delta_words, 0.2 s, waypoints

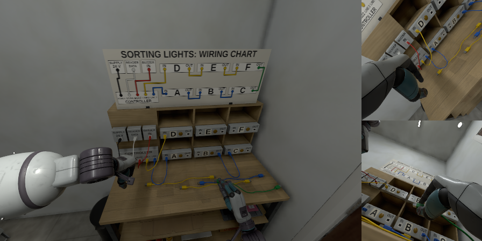R 206 604 438, -35 8 93, -1 -100 8, 1, tips 22 43 153, 24 72 155, 9 56 79. L -237 511 386, -18 98 3, -14 0 -99, 11, tips 22 -36 153, 24 -80 155, 9 -55 93. Base. Head 0 29. Camera 695, 0 48 88, 100 0 0

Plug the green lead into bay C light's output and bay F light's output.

R left 2 down 7 tipnear 6 ccw 1 tipleft 1 close 1t502511497i502488496m500500500 L right 0t500500500i500500500m500500500 B500500500
